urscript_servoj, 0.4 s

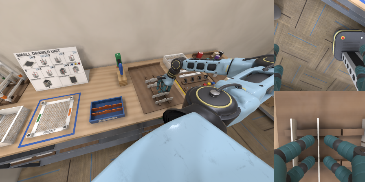R joints 77 113 -101 117 100 -60 23, 298 -452 882, 12 24 -96, 90 -43 0, 12, tips 19 -14 131, 19 14 131, -19 14 131, -19 -14 131. L joints 2 103 18 106 -71 105 -70, 377 426 1142, 0 0 -100, 0 -100 0, 112, tips 19 66 131, 19 -66 131, -19 -66 131, -19 66 131. Torso joints 712. Base. Head -41 53. Camera 107 -50 1404, 45 -40 -80, -66 -75 0
servoj([1.3417, 1.9730, -1.7572, 2.0397, 1.7408, -1.0488, 0.4017]) # right
rq_move(227) # right
set_thumb([0.019, -0.014, 0.131]) # right
set_index([0.019, 0.014, 0.131]) # right
set_middle([-0.019, 0.014, 0.131]) # right
set_ring([-0.019, -0.014, 0.131]) # right
servoj([0.0395, 1.8052, 0.3156, 1.8418, -1.2360, 1.8393, -1.2215]) # left
rq_move(0) # left
set_thumb([0.019, 0.066, 0.131]) # left
set_index([0.019, -0.066, 0.131]) # left
set_middle([-0.019, -0.066, 0.131]) # left
set_ring([-0.019, 0.066, 0.131]) # left
set_torso([0.712])
set_base([0.000, 0.000, 0.0000])
set_head([-0.7242, 0.9210])

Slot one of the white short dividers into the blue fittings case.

servoj([1.3391, 2.0127, -1.7745, 1.9500, 1.8219, -1.0619, 0.2427]) # right
rq_move(226) # right
set_ring([-0.019, -0.014, 0.132]) # right
servoj([0.0400, 1.8054, 0.3155, 1.8426, -1.2368, 1.8393, -1.2211]) # left
set_head([-0.7214, 0.9202])
